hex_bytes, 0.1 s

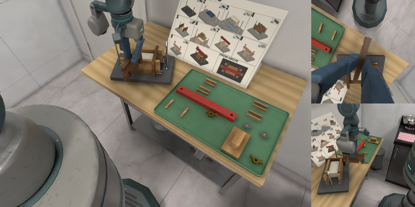R -114 437 536, -1 100 0, -91 -1 41, 11. Camera 1412, -4 80 60, 100 5 0

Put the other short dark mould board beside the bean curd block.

76D8B780A7F7801747FFF
